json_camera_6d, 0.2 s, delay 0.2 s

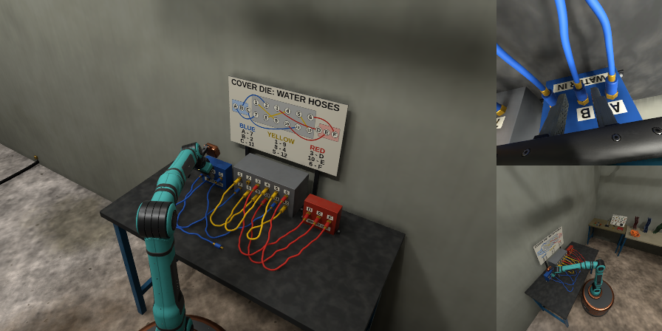R -203 52 1913, 27 50 82, -83 -31 46, 36. Base. Camera 1220, 0 -82 -57
{"arm": {"position": [-0.203, 0.052, 1.913], "rotation": [-0.487, 0.807, -0.333, -0.831, -0.312, 0.460], "gripper": 0.036}, "base": [0.000, 0.000, 0.000]}

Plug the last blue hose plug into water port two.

{"arm": {"position": [-0.197, 0.096, 1.813], "rotation": [-0.718, 0.687, -0.107, -0.553, -0.471, 0.687], "gripper": 0.036}, "base": [0.000, 0.000, 0.000]}
